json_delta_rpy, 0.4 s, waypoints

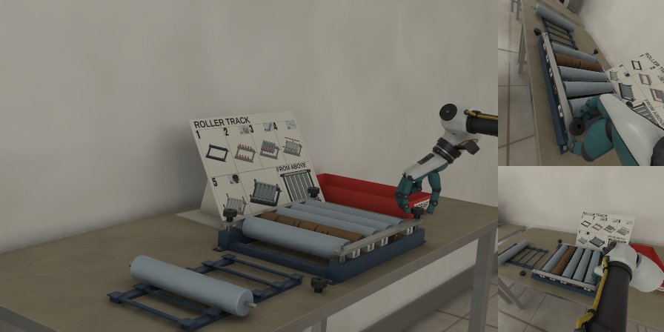R 412 -607 94, -1 -1 -100, 87 49 -1, 41, tips 18 19 124, 22 75 126, 6 75 125, -10 42 57, -22 41 52. Base. Camera 100 1214 532, 38 -90 -19, -92 -40 5

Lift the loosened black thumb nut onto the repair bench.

{"arm": {"position": {"x": -1.8, "y": 2.1, "z": 0.3}, "rotation": {"roll": 0.1, "pitch": -0.2, "yaw": -29.3}, "grip": 0.49, "thumb": {"thumb_x": -3.3, "thumb_y": -3.5, "thumb_z": -0.1}, "index": {"index_x": 1.9, "index_y": 4.0, "index_z": -0.2}, "middle": {"middle_x": 0.0, "middle_y": 3.0, "middle_z": 0.0}, "ring": {"ring_x": 0.0, "ring_y": -1.0, "ring_z": 6.0}, "little": {"little_x": 0.7, "little_y": -1.3, "little_z": 7.0}}, "base": {"forward": 0.0, "left": 0.2, "turn_left": 0.0}}
